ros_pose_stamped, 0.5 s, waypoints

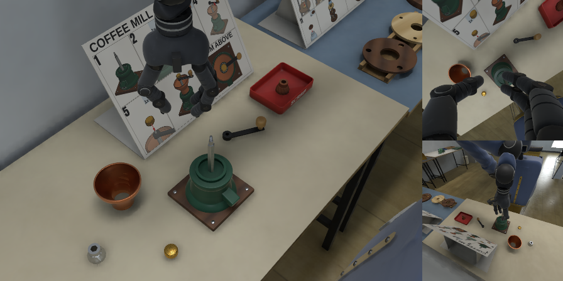R 578 38 245, 0 -1 -100, -65 -76 1, 36, tips 0 -30 177, 15 29 178, -15 28 178. Camera 103 434 873, 45 -45 -77, -71 -70 0
pose: {position: {x: 0.5776, y: 0.0377, z: 0.2448}, orientation: {x: 0.938, y: -0.345, z: 0.000, w: 0.003}}
gripper: {position: 0.0360}
thumb: {thumb_x: 0.0000, thumb_y: -0.0300, thumb_z: 0.1766}
index: {index_x: 0.0152, index_y: 0.0286, index_z: 0.1777}
middle: {middle_x: -0.0152, middle_y: 0.0283, middle_z: 0.1778}

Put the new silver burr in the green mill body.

pose: {position: {x: 0.5660, y: 0.2371, z: 0.2327}, orientation: {x: 0.928, y: -0.373, z: 0.000, w: 0.000}}
thumb: {thumb_x: 0.0000, thumb_y: -0.0301, thumb_z: 0.1766}
index: {index_x: 0.0152, index_y: 0.0279, index_z: 0.1776}
middle: {middle_x: -0.0152, middle_y: 0.0279, middle_z: 0.1781}
